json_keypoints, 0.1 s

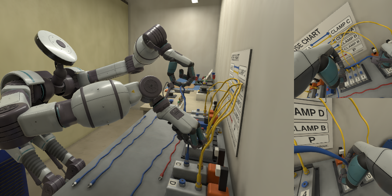R 993 -267 125, 24 34 -91, 82 -58 0, 5, tips 24 40 133, 26 76 136, 9 54 92. L 927 -93 307, 8 1 -100, -99 -8 -8, 0, tips 24 -47 134, 28 -66 136, 9 -56 78. Base. Camera 1027 -892 433, -30 93 -22, 95 32 1
{"right": {"points": [964.9, -307.1, 234.8, 982.9, -259.5, 125.4, 1003.4, -274.1, 125.3], "thumb": [24.1, 39.5, 133.3], "index": [26.5, 76.2, 135.5], "middle": [8.8, 54.0, 92.4]}, "left": {"points": [917.0, -94.1, 426.3, 917.0, -93.5, 305.9, 936.8, -91.9, 307.5], "thumb": [24.2, -46.9, 134.1], "index": [27.8, -65.7, 136.2], "middle": [8.6, -55.8, 78.4]}, "base": [0.0, 0.0, 0.000]}

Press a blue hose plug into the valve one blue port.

{"right": {"points": [964.8, -307.1, 234.8, 984.9, -261.0, 125.4, 1001.2, -272.6, 125.3], "thumb": [24.1, 43.7, 132.8], "index": [26.5, 72.1, 135.5], "middle": [8.8, 54.0, 92.6]}, "left": {"points": [914.5, -90.8, 416.1, 914.6, -90.1, 295.7, 934.4, -88.5, 297.4], "thumb": [25.1, -54.9, 130.1], "index": [29.3, -58.7, 132.2], "middle": [8.6, -55.2, 78.7]}, "base": [0.1, 0.0, 0.000]}
